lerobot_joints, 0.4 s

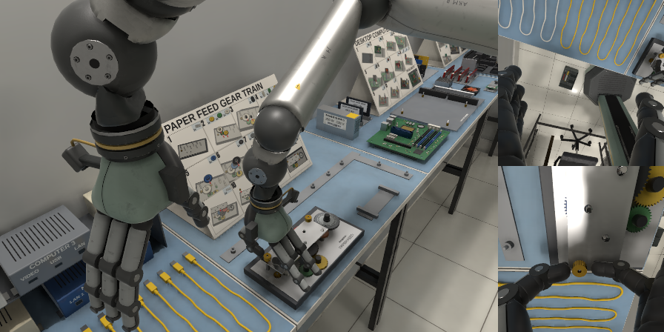R joints 106 -9 -125 88 -53 17 15, 479 79 855, 0 0 -100, -99 13 0, 21, tips 0 -20 129, 23 100 132, 0 18 131, -23 100 131. L joints -18 145 18 113 -56 42 -125, 474 341 1120, 0 0 -100, 0 -100 0, 126, tips 0 76 145, 23 -74 147, 0 -74 147, -23 -74 147. Torso joints 724. Base. Camera 233 533 1426, 44 -71 -55, -87 -49 -5
{"right_j1.pos": 106.2, "right_j2.pos": -8.9, "right_j3.pos": -125.2, "right_j4.pos": 87.6, "right_j5.pos": -52.8, "right_j6.pos": 17.3, "right_j7.pos": 14.7, "right_grip.pos": 17, "right_thumb_x.pos": 0.0, "right_thumb_y.pos": -20.4, "right_thumb_z.pos": 128.9, "right_index_x.pos": 23.0, "right_index_y.pos": 99.5, "right_index_z.pos": 131.9, "right_middle_x.pos": 0.0, "right_middle_y.pos": 18.3, "right_middle_z.pos": 130.5, "right_ring_x.pos": -23.0, "right_ring_y.pos": 100.3, "right_ring_z.pos": 131.3, "left_j1.pos": -17.8, "left_j2.pos": 145.3, "left_j3.pos": 18.5, "left_j4.pos": 112.9, "left_j5.pos": -55.8, "left_j6.pos": 42.4, "left_j7.pos": -125.0, "left_grip.pos": 100, "left_thumb_x.pos": 0.0, "left_thumb_y.pos": 75.7, "left_thumb_z.pos": 144.9, "left_index_x.pos": 23.0, "left_index_y.pos": -74.1, "left_index_z.pos": 146.5, "left_middle_x.pos": 0.0, "left_middle_y.pos": -74.1, "left_middle_z.pos": 146.5, "left_ring_x.pos": -23.0, "left_ring_y.pos": -74.1, "left_ring_z.pos": 146.5, "t1.pos": 724.2, "forward.pos": 0.0, "left.pos": 0.0, "turn_left.pos": 0.0}

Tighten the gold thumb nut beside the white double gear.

{"right_j1.pos": 106.2, "right_j2.pos": -9.0, "right_j3.pos": -125.3, "right_j4.pos": 87.5, "right_j5.pos": -52.8, "right_j6.pos": 17.4, "right_j7.pos": 14.2, "right_grip.pos": 11, "right_thumb_x.pos": 0.0, "right_thumb_y.pos": -15.4, "right_thumb_z.pos": 128.8, "right_index_x.pos": 23.0, "right_index_y.pos": 102.5, "right_index_z.pos": 128.9, "right_middle_x.pos": 0.0, "right_middle_y.pos": 13.3, "right_middle_z.pos": 130.5, "right_ring_x.pos": -23.0, "right_ring_y.pos": 102.2, "right_ring_z.pos": 129.3, "left_j1.pos": -17.9, "left_j2.pos": 145.3, "left_j3.pos": 18.5, "left_j4.pos": 112.9, "left_j5.pos": -55.8, "left_j6.pos": 42.3, "left_j7.pos": -125.0, "left_grip.pos": 100, "left_thumb_x.pos": 0.0, "left_thumb_y.pos": 75.7, "left_thumb_z.pos": 144.9, "left_index_x.pos": 23.0, "left_index_y.pos": -74.1, "left_index_z.pos": 146.5, "left_middle_x.pos": 0.0, "left_middle_y.pos": -74.1, "left_middle_z.pos": 146.5, "left_ring_x.pos": -23.0, "left_ring_y.pos": -74.1, "left_ring_z.pos": 146.5, "t1.pos": 724.3, "forward.pos": 0.0, "left.pos": 0.0, "turn_left.pos": 0.0}
